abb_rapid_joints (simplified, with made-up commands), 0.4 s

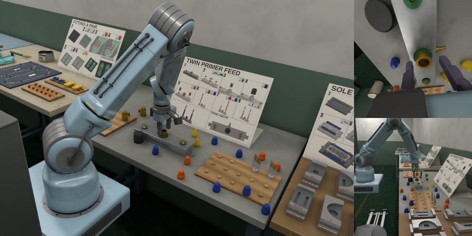R joints 33 41 43 123 -61 42 -54, 481 -2 66, 0 0 -100, 100 0 0, 50. Torso joints 506. Base. Camera -341 -562 662, 76 45 -47, 54 -84 7
MoveAbsJ [32.6,40.8,42.9,122.7,-60.5,41.8,-54.5], v10, fine, tool0;
g_MoveTo 49.9;
Set_torso [506.1];
Set_base [0.0,0.0,0.0];

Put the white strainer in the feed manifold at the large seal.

MoveAbsJ [33.4,38.0,45.4,120.4,-55.8,46.2,-55.6], v100, fine, tool0;
Set_base [0.0,-0.1,0.0];
